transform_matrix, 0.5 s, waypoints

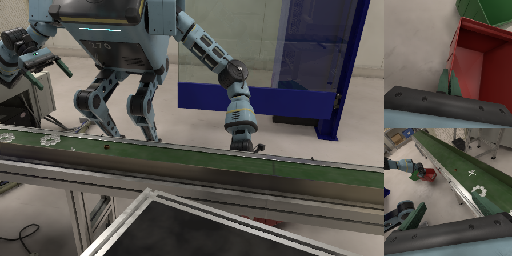R 451 -87 566, 23 77 -60, 92 -37 -12, 110. L 321 663 150, -29 39 -87, 79 61 0, 3. Camera 1401 580 912, -88 -16 -44, -19 98 2
right matrix: 0.317 0.920 0.230 0.451 0.522 -0.372 0.768 -0.087 0.792 -0.123 -0.598 0.566; gripper: 0.110
left matrix: -0.534 0.793 -0.295 0.321 0.690 0.610 0.390 0.663 0.489 0.004 -0.873 0.150; gripper: 0.003

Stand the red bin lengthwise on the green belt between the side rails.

right matrix: 0.317 0.920 0.231 0.451 0.522 -0.372 0.767 -0.088 0.792 -0.122 -0.598 0.567
left matrix: -0.303 0.940 -0.156 0.293 0.816 0.341 0.467 0.646 0.492 0.014 -0.870 0.236; gripper: 0.000
